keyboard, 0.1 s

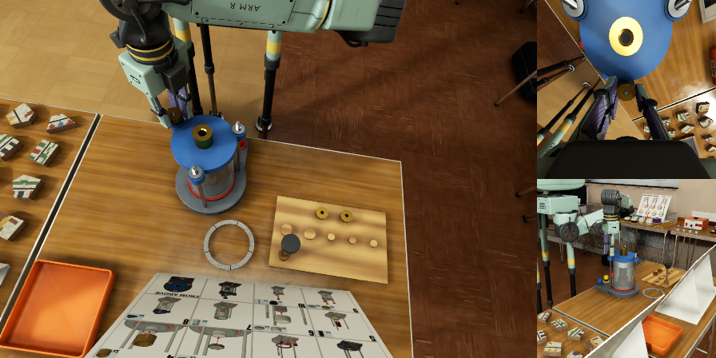R -140 473 352, 0 100 0, -60 0 -80, 27. Base. Camera 1457, 7 90 42, 100 -8 0

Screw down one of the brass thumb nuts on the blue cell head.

> e11 x10
